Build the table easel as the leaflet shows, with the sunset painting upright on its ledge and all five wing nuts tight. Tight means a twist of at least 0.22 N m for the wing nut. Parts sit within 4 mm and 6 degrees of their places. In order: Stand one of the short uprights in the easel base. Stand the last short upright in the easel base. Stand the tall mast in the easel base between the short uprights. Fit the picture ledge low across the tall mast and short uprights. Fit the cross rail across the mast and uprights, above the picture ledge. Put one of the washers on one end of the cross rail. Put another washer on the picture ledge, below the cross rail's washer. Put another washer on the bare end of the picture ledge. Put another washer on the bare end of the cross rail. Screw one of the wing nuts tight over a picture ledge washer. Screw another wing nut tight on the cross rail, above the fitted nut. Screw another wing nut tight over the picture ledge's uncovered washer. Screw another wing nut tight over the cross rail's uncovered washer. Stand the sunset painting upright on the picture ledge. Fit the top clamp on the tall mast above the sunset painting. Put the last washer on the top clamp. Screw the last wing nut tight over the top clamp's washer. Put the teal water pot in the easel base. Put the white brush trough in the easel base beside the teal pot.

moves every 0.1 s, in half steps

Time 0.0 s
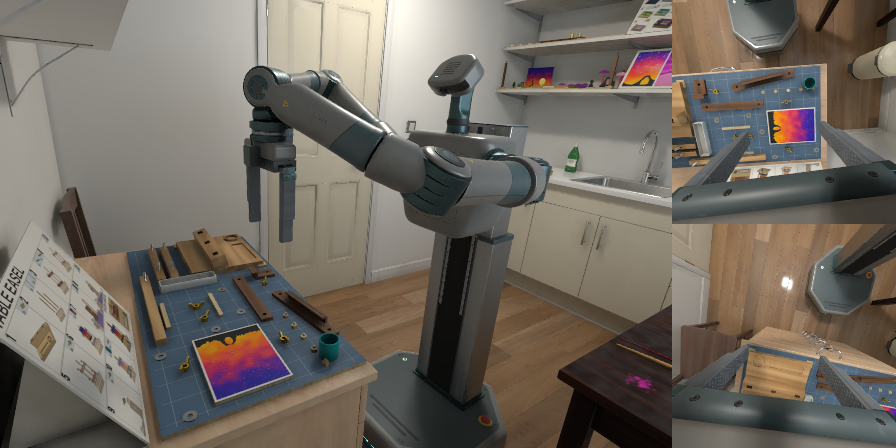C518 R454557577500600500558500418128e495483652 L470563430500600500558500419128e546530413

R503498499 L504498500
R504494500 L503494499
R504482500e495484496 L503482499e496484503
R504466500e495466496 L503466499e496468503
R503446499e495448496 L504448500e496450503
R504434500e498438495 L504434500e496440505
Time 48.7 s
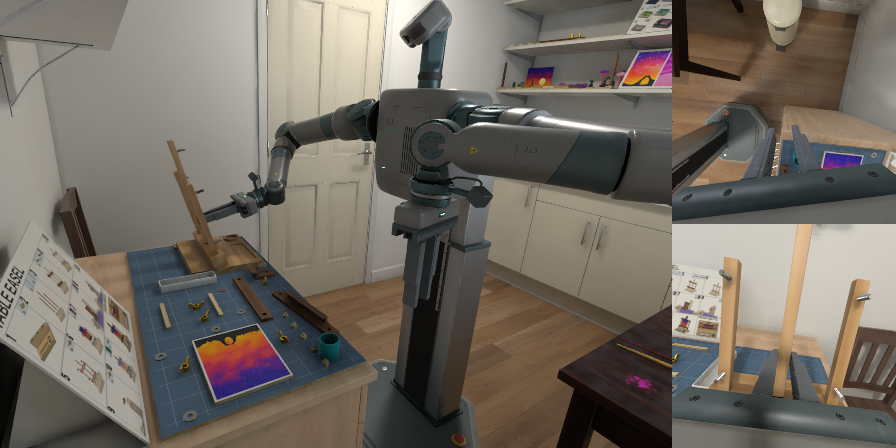C518 R396595539417526450448500585021e457535646 L540580396499600500431500428030e619515364

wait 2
R502500502
R504502502502502500500
R504506504
R506508503
R504510502
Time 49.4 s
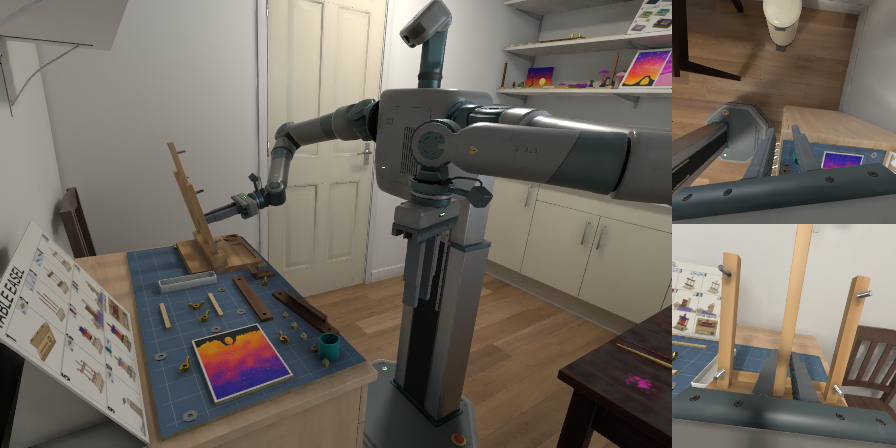C518 R396596539417526451449499586021e457535646 L540580396499600500431500428030e619515364

R504508502
hold
hold
hold
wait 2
R506510503
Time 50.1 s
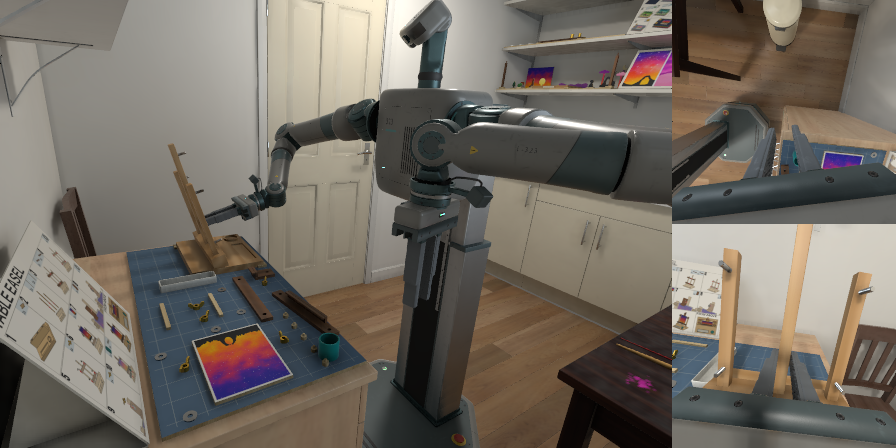C518 R396598539417526451449499586021e457536645 L540580396499600500431500428030e619515364

R508522505
R509532507
R509530507
R508520505
R506510503500500500514
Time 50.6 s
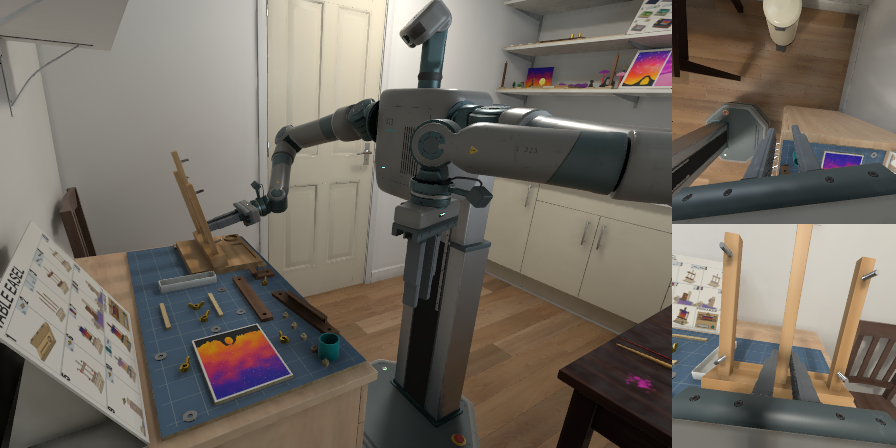C518 R398603540417526451449499586021e457539645 L540580396499600500431500428030e619515364

R504504502500500500512
R502500502
hold
R504496502
R515494509
R531490517
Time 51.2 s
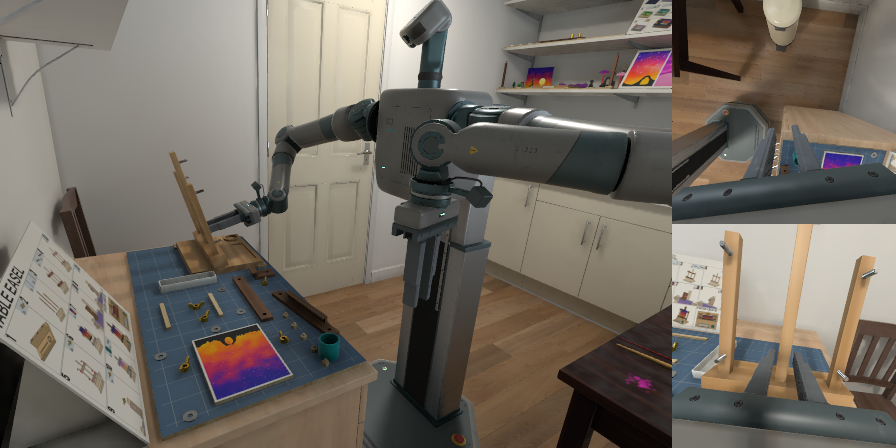C518 R398603541417526451449499586033e457539645 L539580396500600500431500428030e619515364

R548488520497502492500
R563490512495504484500
R578500481491510465500
R589512446488514451500
R596522408485518440500e452552432
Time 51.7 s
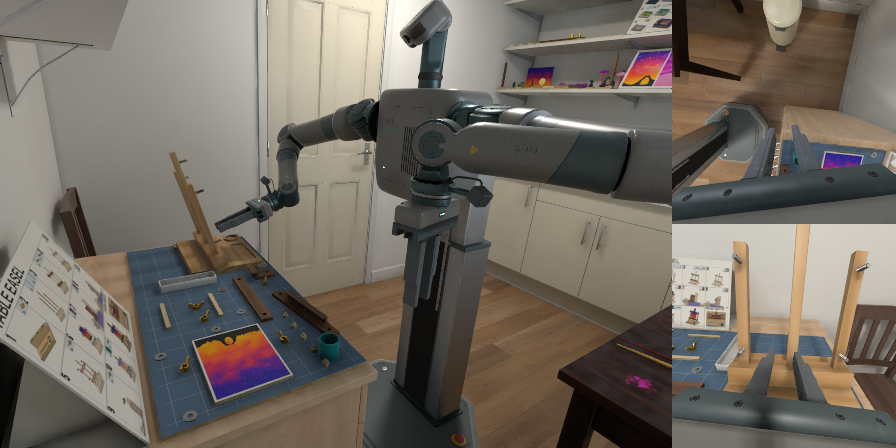C518 R411603540420537453454511588033e458538646 L540580396499600500431500428030e619515364

R600528386485522436514e435574398
R601528374487526437500e424588365
R602528370489528439500e428598341
R602524372491530441500e435596322
R604522373493532443500e446592311
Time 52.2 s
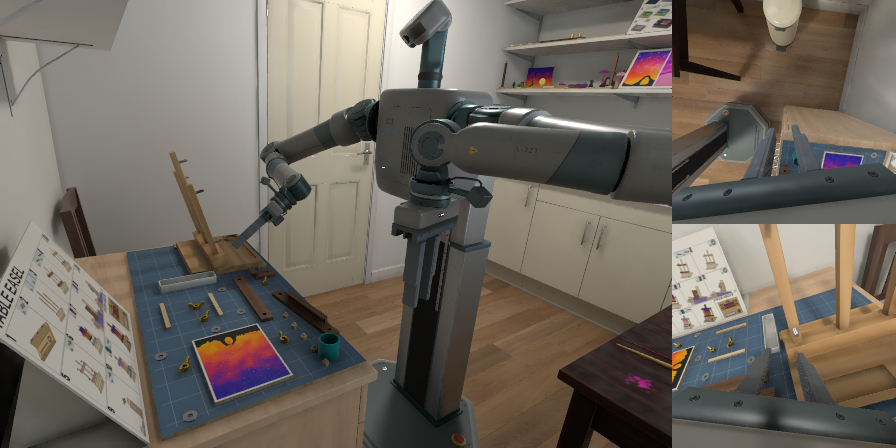C518 R431609515434565461480534592047e445555620 L539580396500600500431500428030e618515364

R605518375495534445500
R607516375497536446500
R607512377499538448500
R611508379500538450500e512564298
R615506382502540450500e507528300
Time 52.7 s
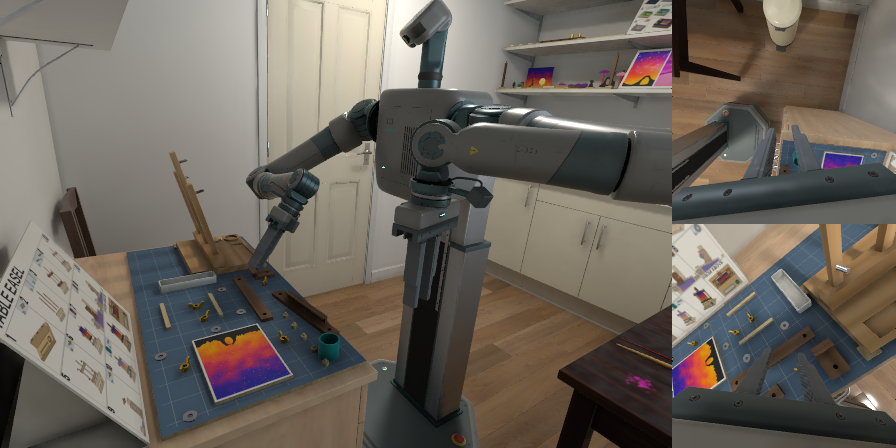C518 R452612489455585474518538591047e441572579 L540581396500600500431500428030e619515364

R619504384504542452500e497486303
R618500386506544452500e490450310
R620498390510544455500e494432321
R621496398512546455500e503426334
R621494406514546457500e513428351
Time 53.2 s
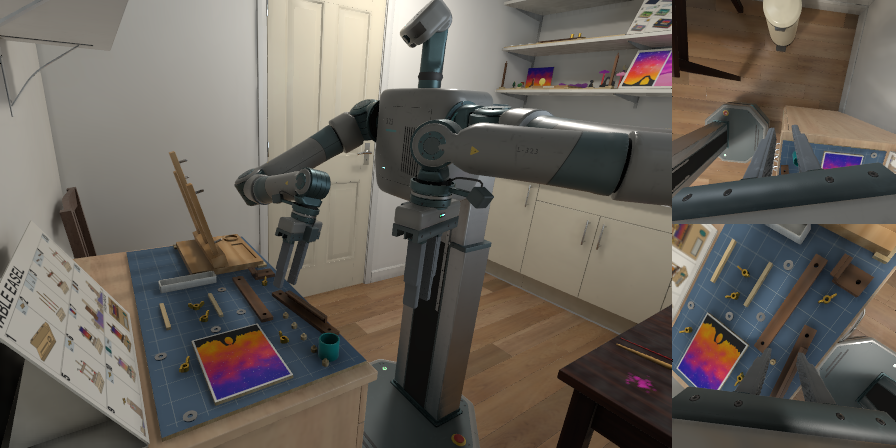C518 R476613466479597489555521581047e441565540 L540581396500600500431500428030e619515364

R605496425515544461500e516440381
R583498443513538465500e517458415
R551510468510526477500e512482455
R525518486503516486500e510500483
R510518497501506494500
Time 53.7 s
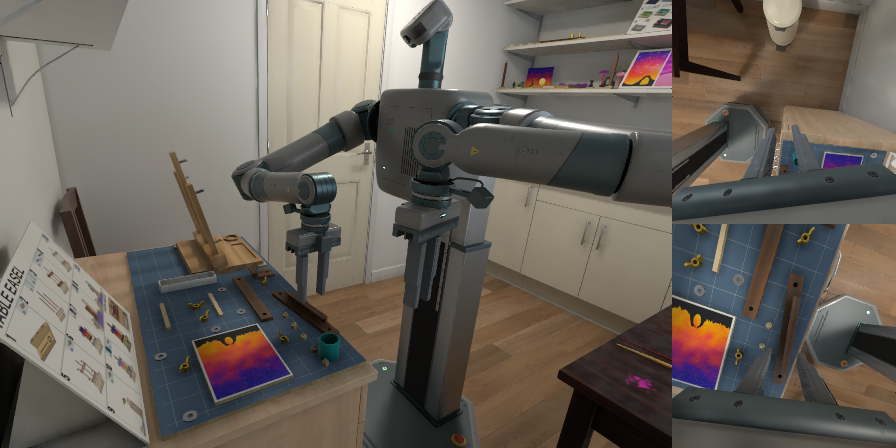C518 R492614454499600500575501566047e444557523 L540581396499600500431500428030e618515364

hold
R500502502
hold
hold
hold
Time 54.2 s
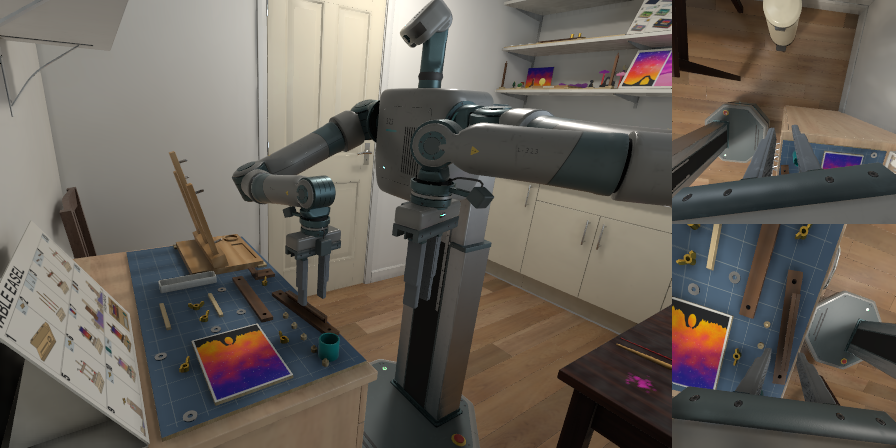C518 R492615454500600500576500565047e444558523 L540581396499600500431500428030e619514364

hold
hold
R500498504
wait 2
R500514504
R500532504
R500552504
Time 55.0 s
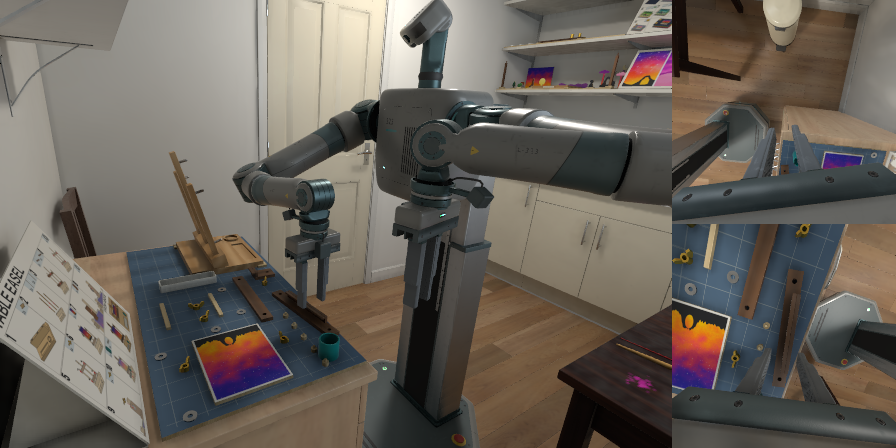C518 R492618454500600500576500565047e444559524 L540581396499600500431500428030e618514364

R500560502
R502556504
R502544502
R502528502
R502518502
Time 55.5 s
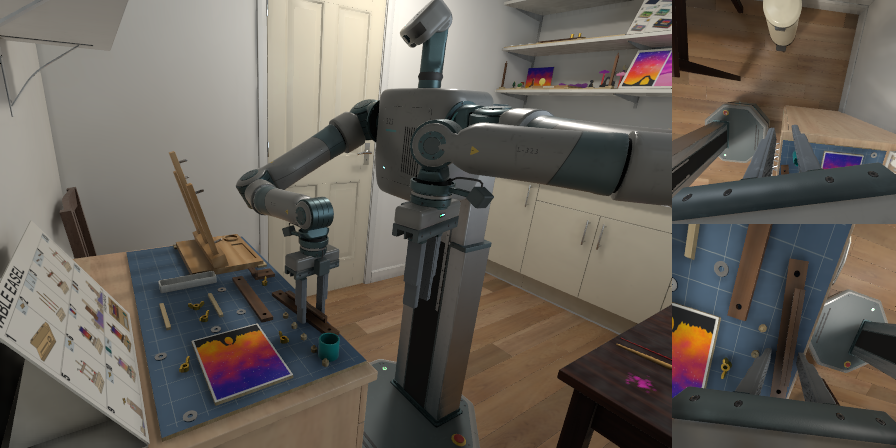C518 R492628454500600500576500565047e446564526 L540581396499600500431500428030e618514364

hold
R500504502
hold
R500500502500500500460
R502498502500500500460
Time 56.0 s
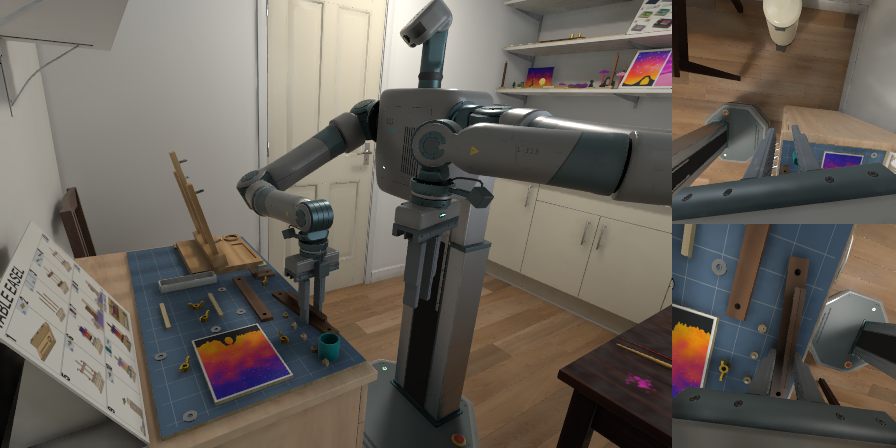C518 R492629454500600500576500565030e447564526 L540581396499600500431500428030e618514364

R502498502500500500470
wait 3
R500480504
R495464506496500504500
R470452519486500521500
R442454539477502538500
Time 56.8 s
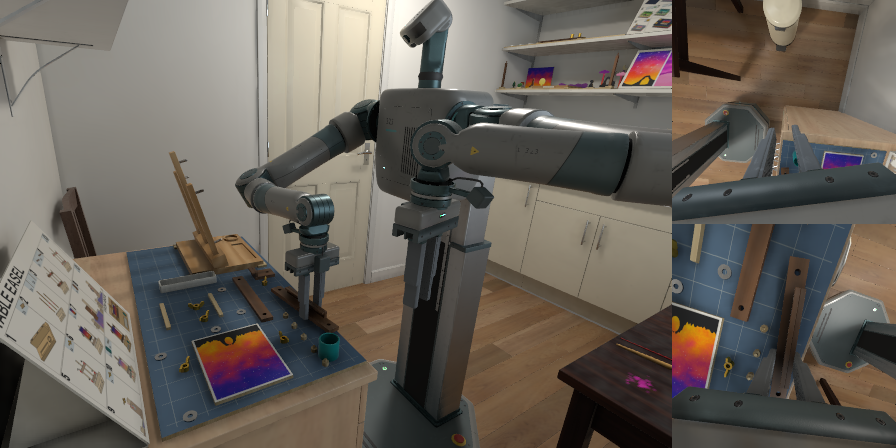C518 R491625455497600498576503565029e445562527 L540581396499600500431500428030e618514364

R408460568465504559500
R384460592458506569500
R372462611454506572500
R371462619454506572500
R377462624456506568500e466492640
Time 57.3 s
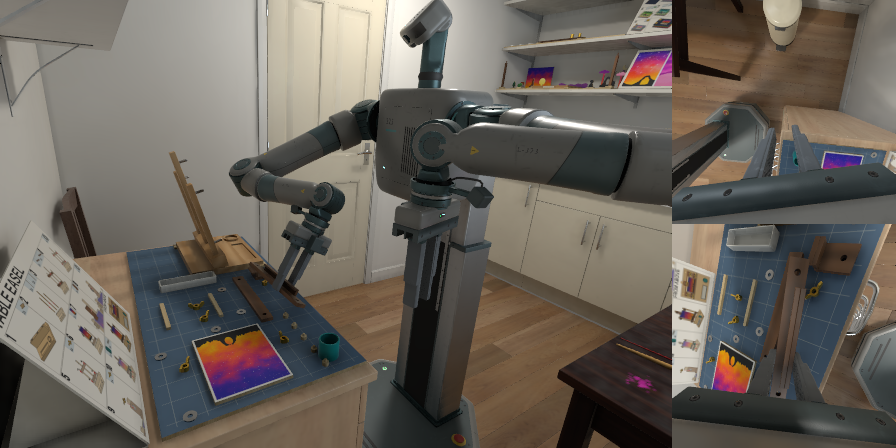C518 R468618472454584472564554554029e435559547 L540580396499600500431500428030e619514364

R382462628456506564500e475490646
R388460633459506559500
R394462635461506555500e505508695
R399462640464504549500e534518734
R403464644468504543500e554508750
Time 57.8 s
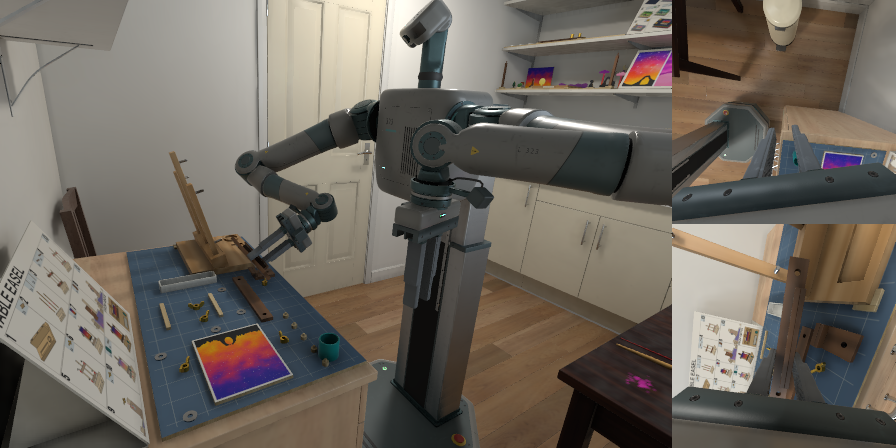C518 R445610498425548455537587532029e433559583 L540581396499600501431500428030e619515364

R407464648473502536500e556468736
R409464649478502526500e552428709
R413470647485502515500e550400687
R415474641490502505500e557390670
R419480623494502499500e556396637
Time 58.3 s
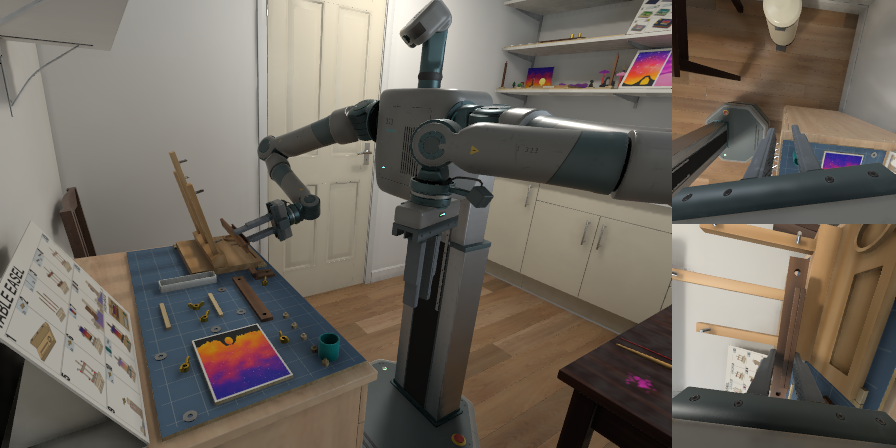C518 R426604528418528450522596517029e444546626 L540580396499600500431500428030e619515364

R427484600496502498500
R441492559496502498500
R454498526
R472502504
hold
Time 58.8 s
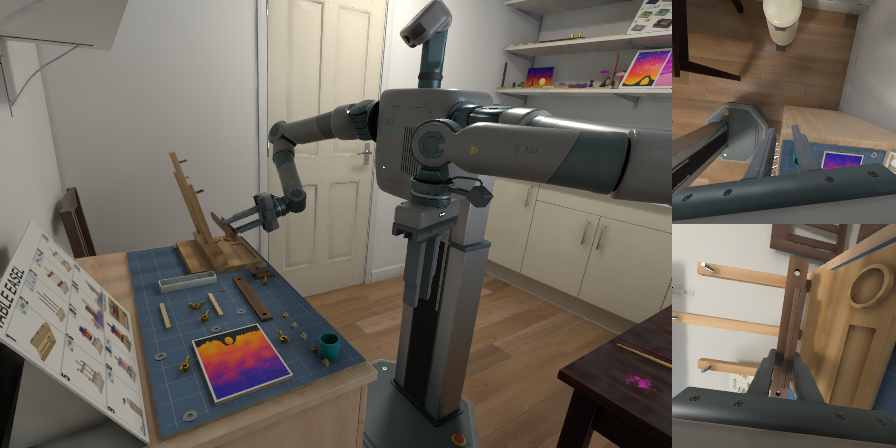C518 R414603540418528450524596514029e451535640 L540580396499600500431500428030e619515364

hold
hold
hold
hold
hold
R504500498
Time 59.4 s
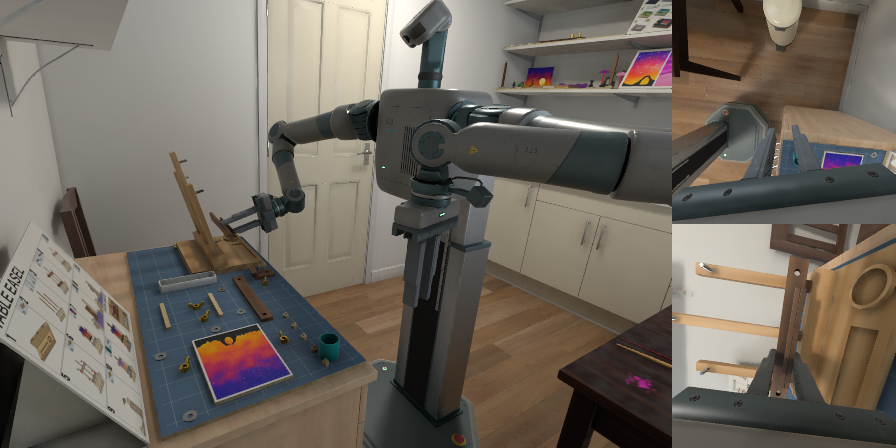C518 R414603540418528450524596514029e451535640 L540580396499600500431500428030e619515364

hold
hold
hold
hold
R498498498
R495498493
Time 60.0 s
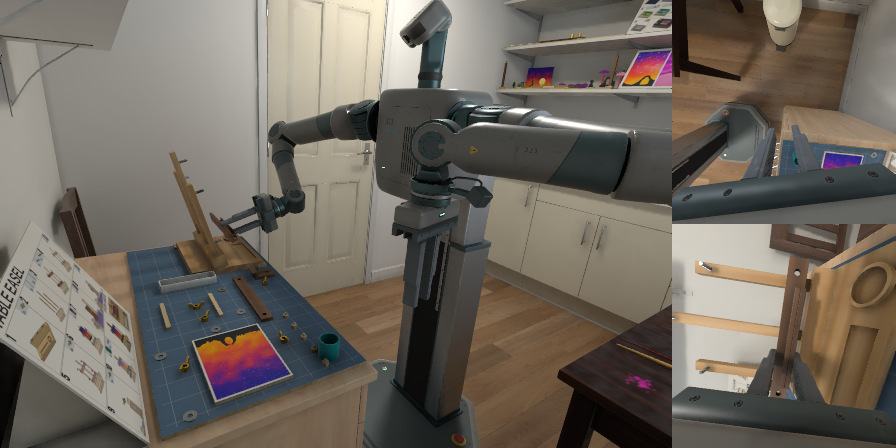C518 R414603540418528450524596514029e451535639 L540580396499600500431500428030e619515364

R489500489
R485502489
R485502491500500498500
R489502493
hold
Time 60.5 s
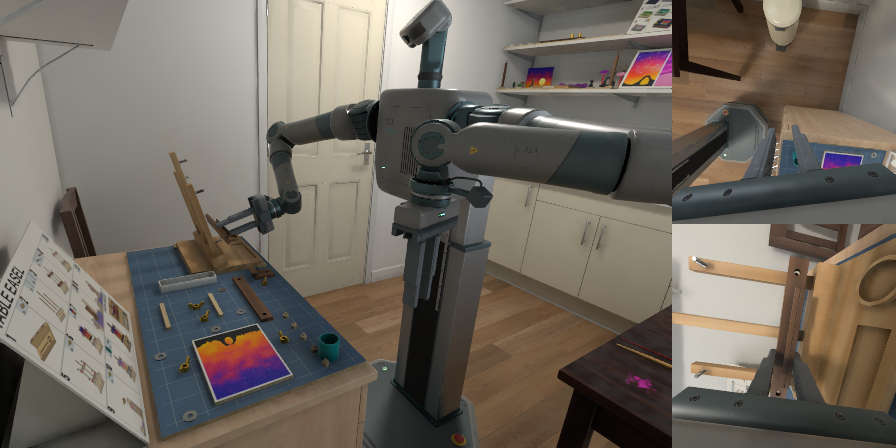C518 R411604538418528450525596514029e449535638 L539580396499600500431500428030e619515364

hold
hold
R498498500
R496498500502502502500
R492500497
R492502497
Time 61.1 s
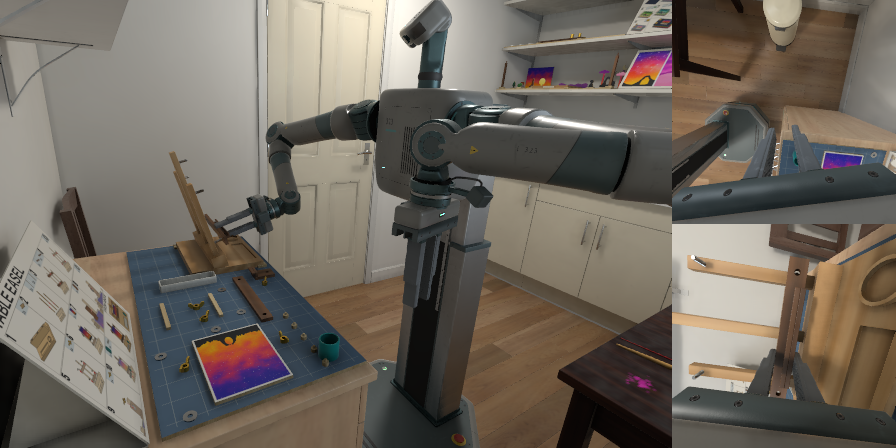C518 R410604537417528451524596515029e449536637 L540580396499600500431500428030e619515364

R492502495500500500500
R492502495
hold
hold
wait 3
R494500497
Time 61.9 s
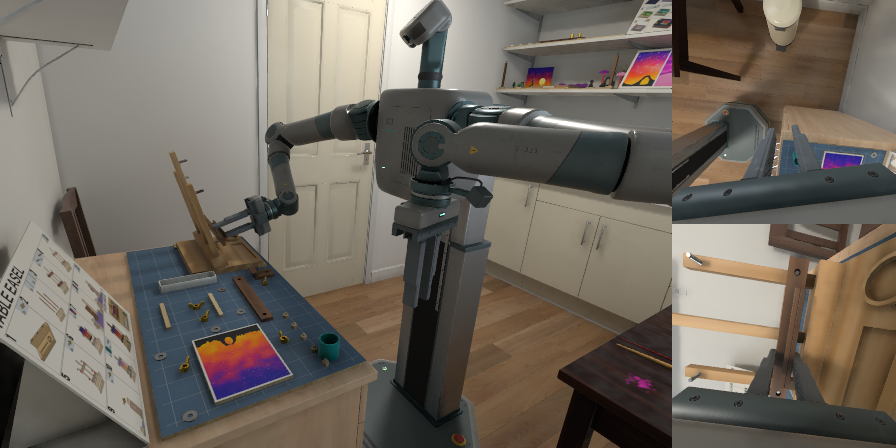C518 R408605536418529451524596515029e448536636 L540580396499600500431500428030e619515364

R487502493
R479504488
R479506488
R485504491
R494500495500500500514
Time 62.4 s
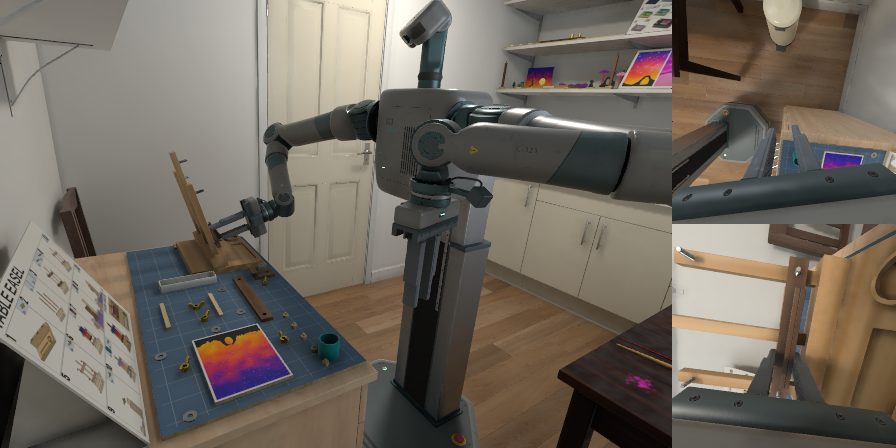C518 R405606534418529451524596515029e447537634 L539580396499600500431500428030e619515364

R500498500500500500512e493494493
Re495496493
hold
R504498502
R515494509
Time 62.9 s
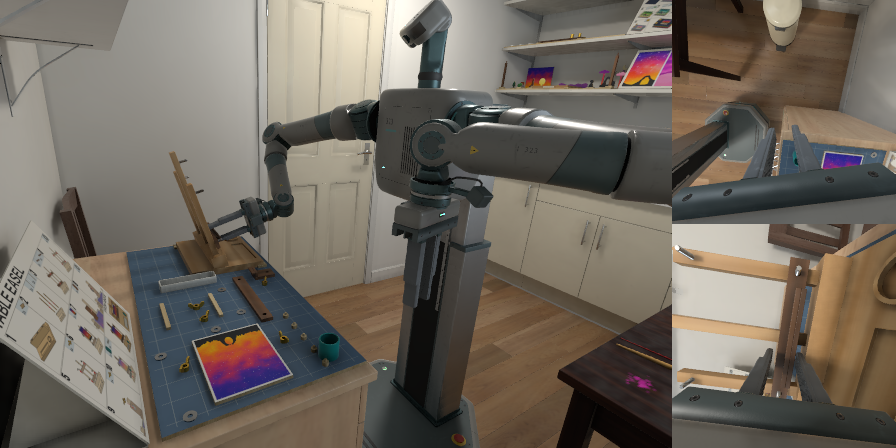C518 R404606534418529451524596515041e446536634 L540580396499600500431500428030e619515364

R531488517502500498500
R543482512510500483500
R548476500519500468500
R550476476526500452500
R554480461531500446500e463446465
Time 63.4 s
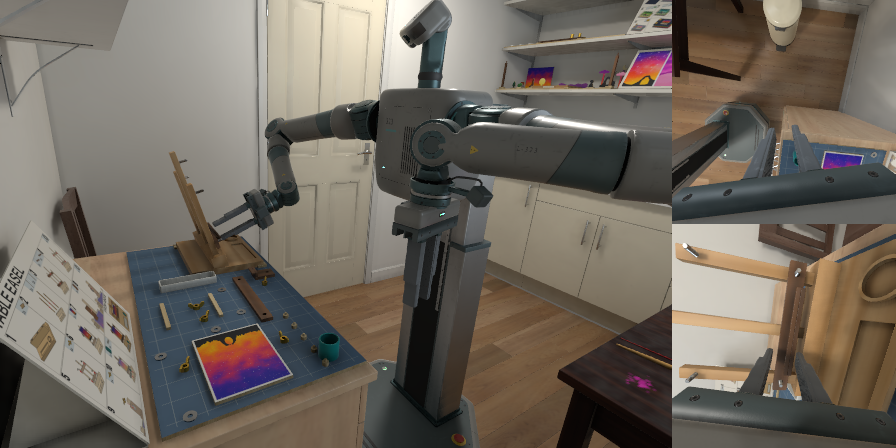C518 R412603535422544455538590522041e448531637 L540580396499600500431500428030e619515364

R557484447533500445500
R560490437535498443500
R563496427535500441500
R567500420535500441500
R570508406537500439500
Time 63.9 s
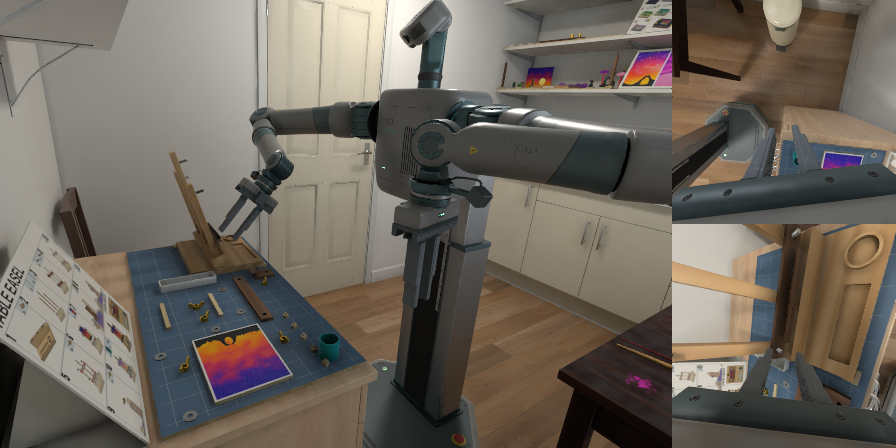C518 R423602522448579469568561540041e434521619 L540580396500600500431500428030e618515364

R578514390540500435506e425444307 Le498500498
R579524376540500433500e436456290
R582530367538502435500e455476283 Le496498500
R575538374531502444500e475504303
R564544391524502456500e490526335
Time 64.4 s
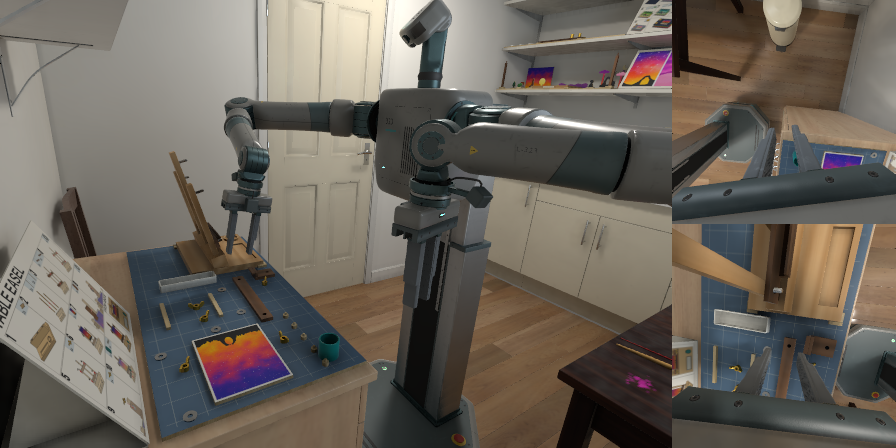C518 R438607498488599494585514550047e422514579 L539581396500600500431500428030e619514364

R545546424515500471500e500534388
R526544458e502532436 Le498506500
R511532485
hold
hold
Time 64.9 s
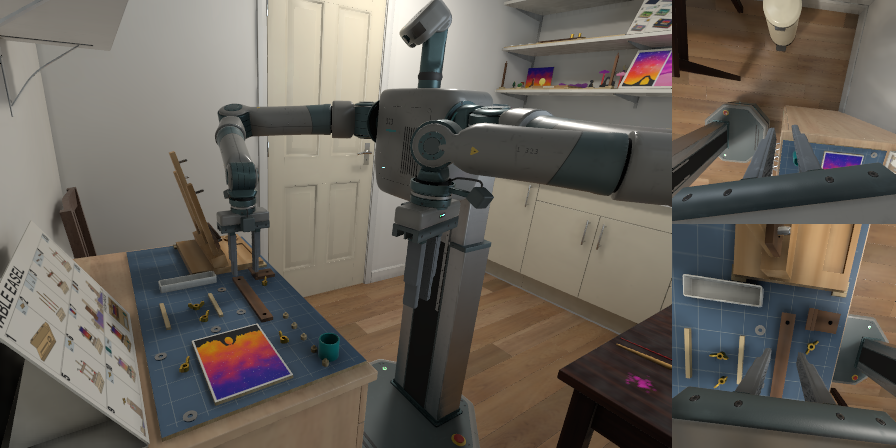C518 R444615487500600500586499551047e422519564 L540581396499600500431500428030e619515364

R500500502
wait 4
R500498504
hold
R500498504
hold
hold
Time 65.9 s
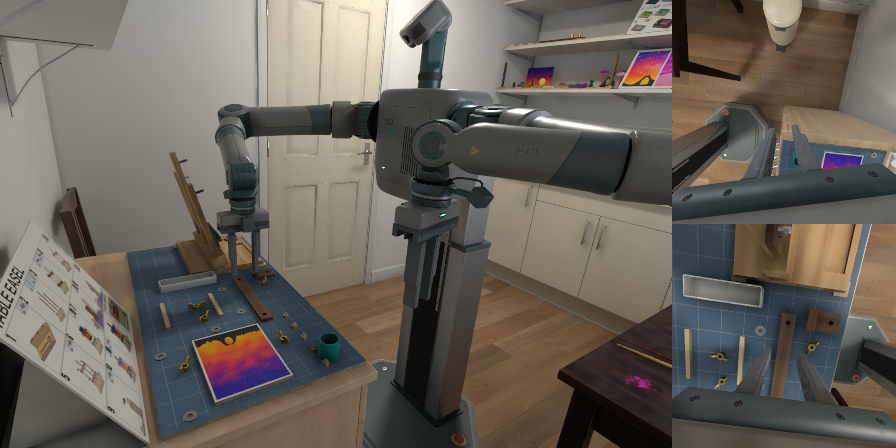C518 R444615488500600500586500551047e422519565 L540581396499600500431500428030e619515364

R500514504
R500530504
R500550504
R502560504
R502556502
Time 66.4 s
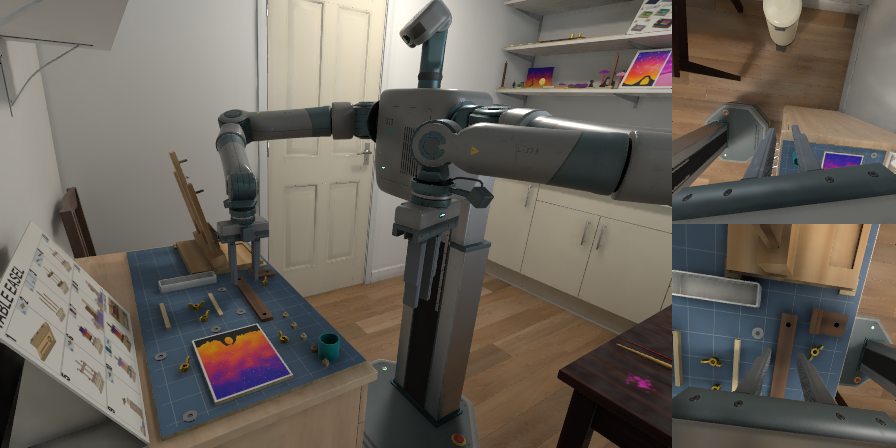C518 R443623488500600500586500551047e423523564 L540581396499600500431500428030e619515364

R502544502
R500530502
R500518502
R500510502
R502504502
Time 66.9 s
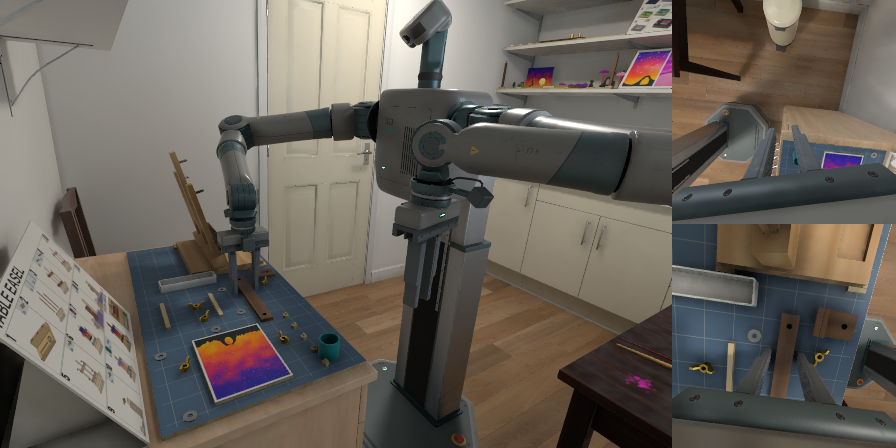C518 R443629488500600500586500551047e423528563 L540581396499600500431500428030e619515364

hold
hold
hold
R500498502498500500460
R500498502498500500460
R500498504500500500470
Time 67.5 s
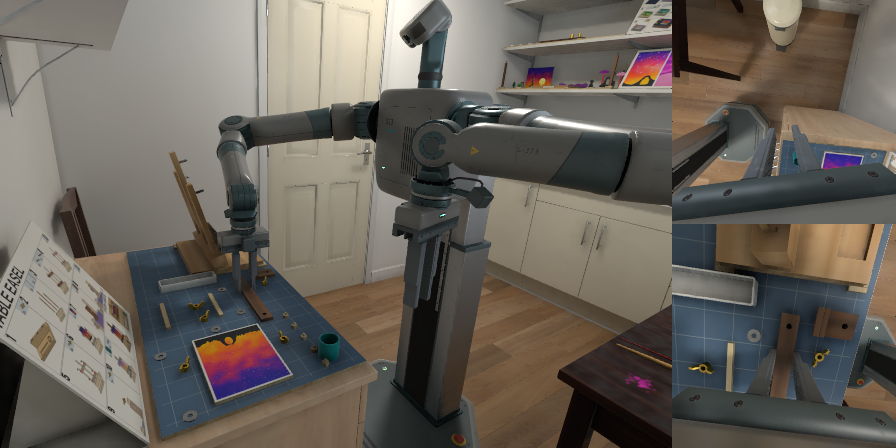C518 R444629488500600500586500551029e423528564 L540581396499600500431500428030e619515364

hold
hold
hold
R500482502
R500460504
R492426517498500504500e494452524
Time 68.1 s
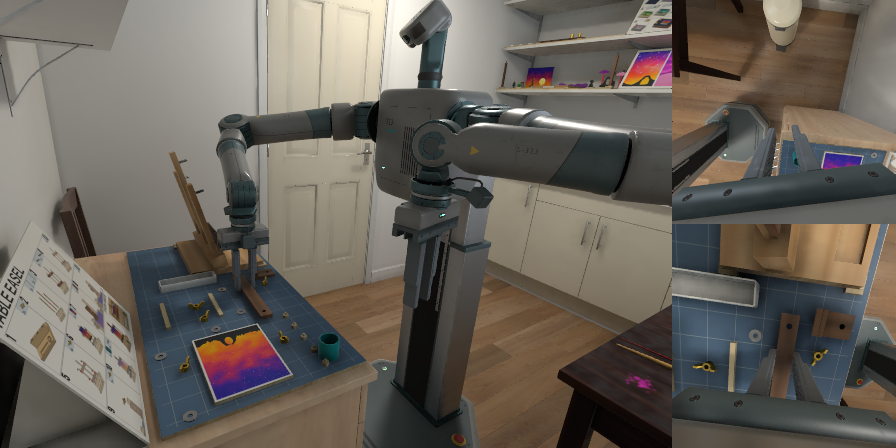C518 R443626488500600500586500551029e423527564 L540581396499600500431500428030e619515364

R483398535495500508500e491430553
R469380558491500513500
R457376577488500517500
R450378590486500521500
R443384597486500525500
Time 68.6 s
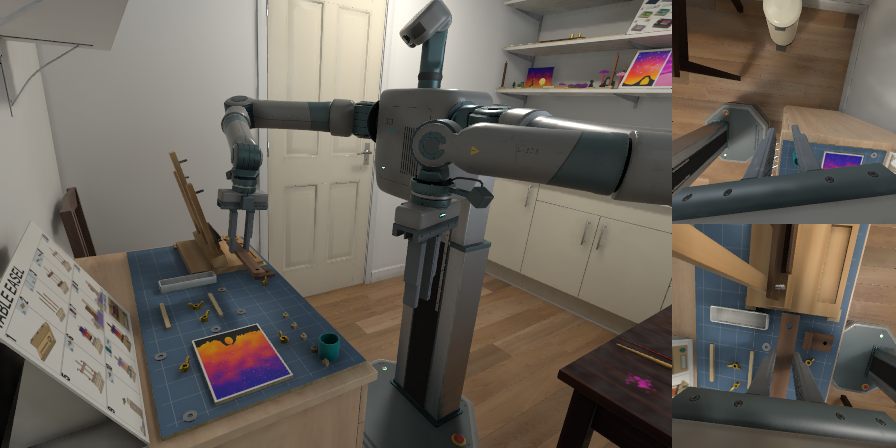C518 R436602501489599492585513550029e423512582 L540580396499600500431500428030e619515364

R439388601483500529500
R437392603481500532500e546454661
R432396607481500534500e558466664
R432400609479500538500e574482669
R428404612476500540500e593500679
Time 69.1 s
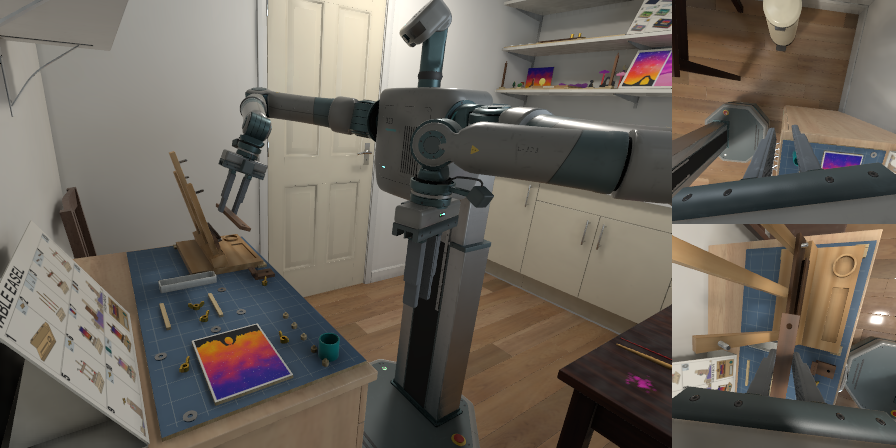C518 R422581522466592479579540547029e432503615 L540580396499600500431500428030e619514364

R424408614474500546500
R420412615469500552500
R416418613467500557500
R417434603465500561500
R422448592464500563500
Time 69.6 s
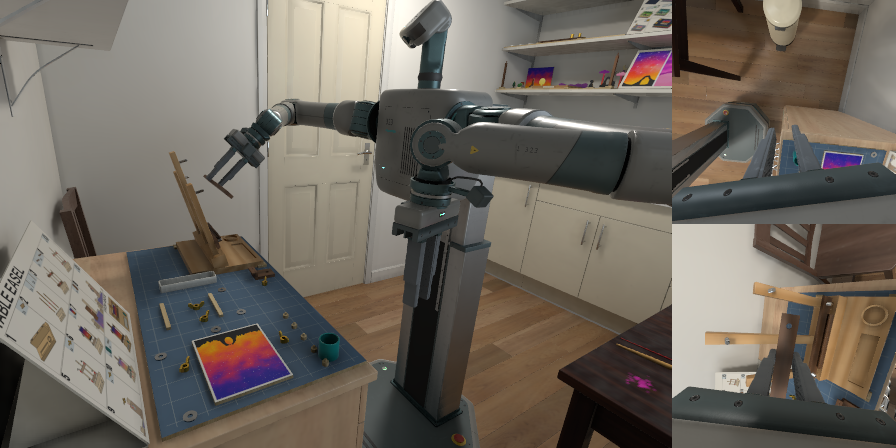C518 R405565544436567461557575534029e459511651 L540580396499600500431500428030e619515364

R435466573465500559500
R451484550469500554500
R463500531474500546500
R475508514479498536500
R478510502486498525500
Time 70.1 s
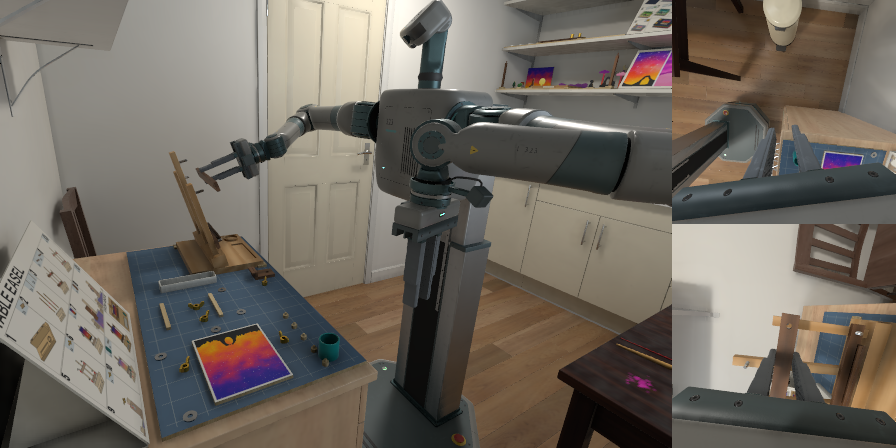C518 R395563553419533451528594517029e476516663 L540580396499600500431500428030e619515364

R484506495491498515500
hold
hold
hold
hold
R502498500
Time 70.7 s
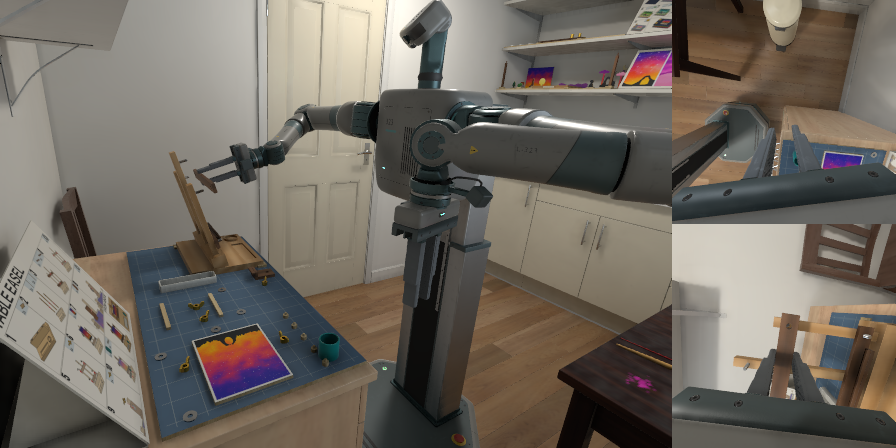C518 R393563552418528450524596514029e474516662 L540580396499600500431500428030e618515364

hold
R500498498
R499498494
R493500491
R487502489
R485504489
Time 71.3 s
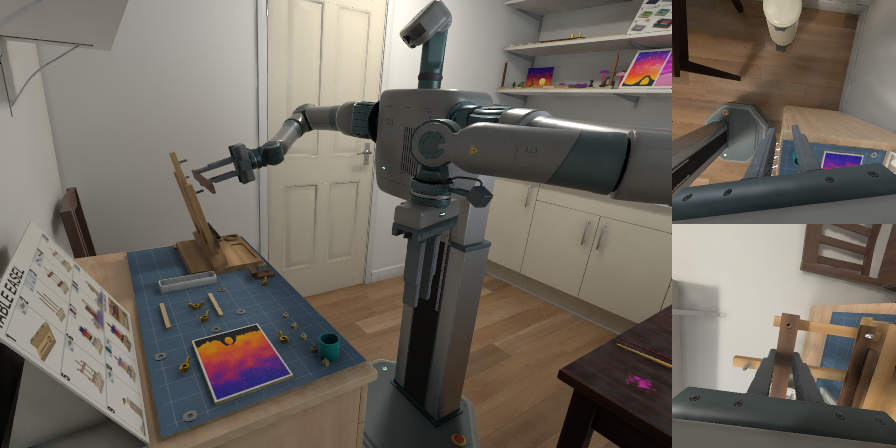C518 R392564551418528450524596514029e472516661 L540580396499600500431500428030e619515364

R487502491
R492502495
R496500498
hold
hold
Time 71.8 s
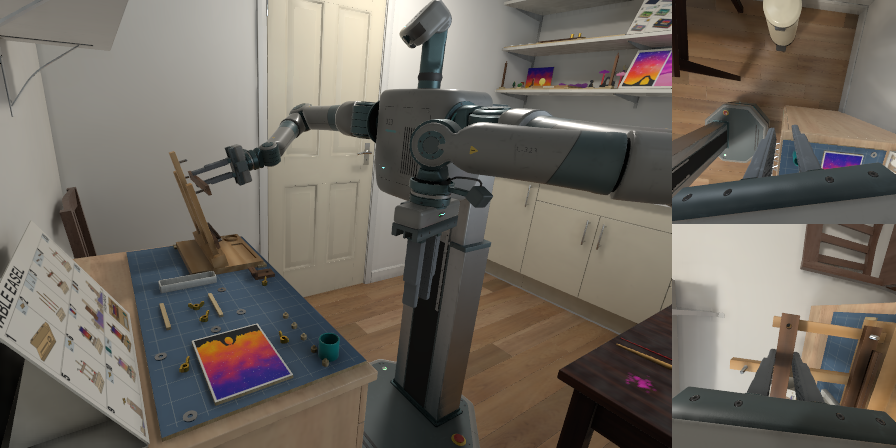C518 R390565549418528450524596514029e469516659 L540580396499600500431500428030e619515364

hold
hold
R502496500
R504496498
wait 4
R500498500
R498498498
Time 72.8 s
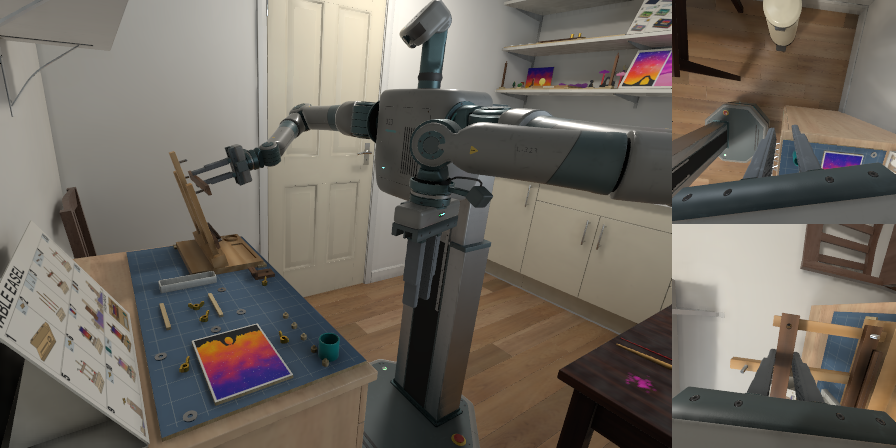C518 R390564549418528450524596514029e469516659 L540580396499600500431500428030e619515364

R494500497
R492502495502502502500
R492502495
R494502495
R496500496500500500500
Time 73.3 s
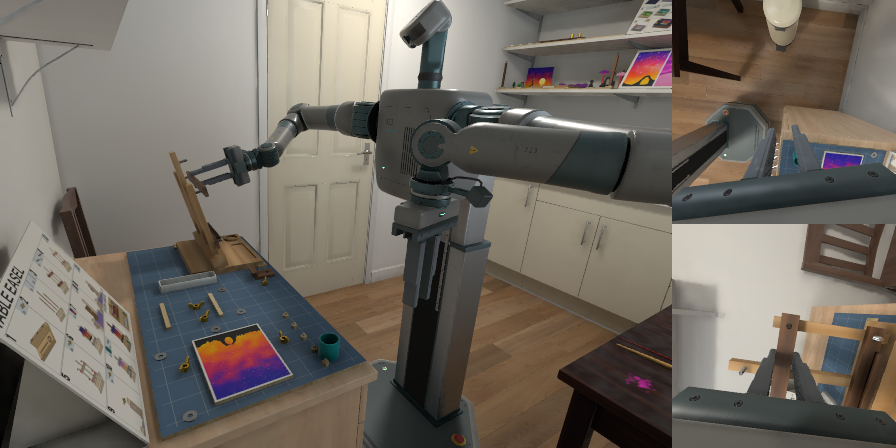C518 R389565548417527451523596515029e467516657 L539580396499600500431500428030e618515364

hold
hold
hold
hold
R494500497
R485502493
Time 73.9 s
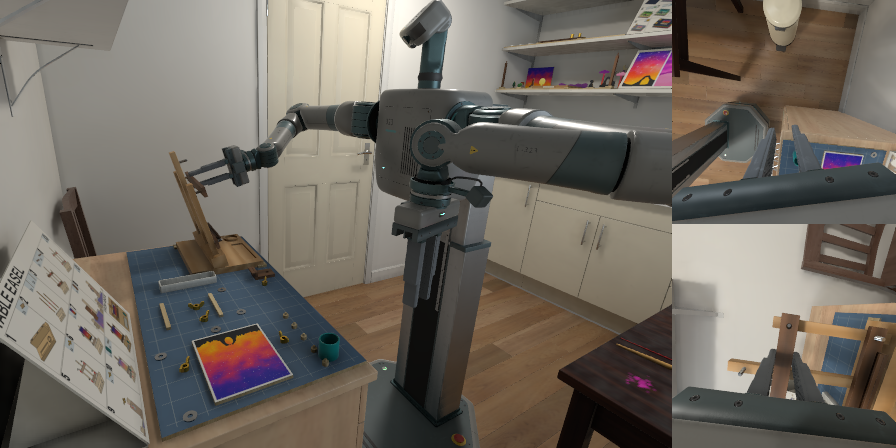C518 R388565548418528451523596515029e466516657 L540580396499600500431500428030e619515364

R479506488
R481506486
R487504491
R494500495500500500514
R500498500500500500512
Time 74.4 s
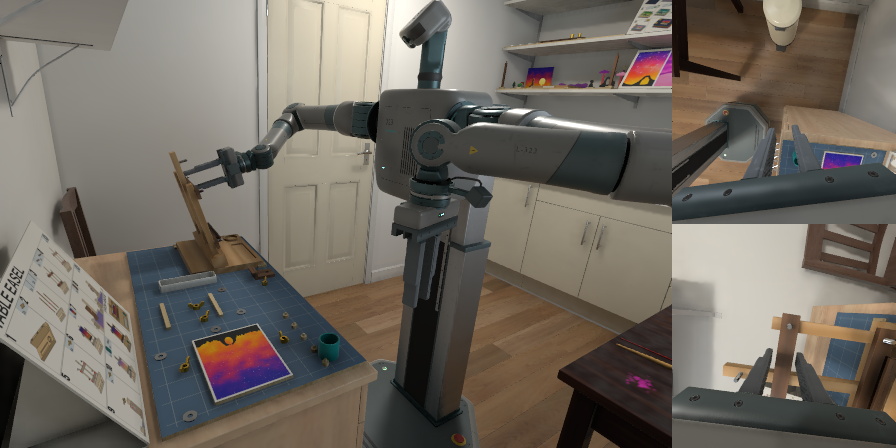C518 R384566545418528451523596515043e463516654 L539580396500600500431500428030e619515364

hold
hold
R504498502
R517494510
R533490517500500498500
R548488520507502487500
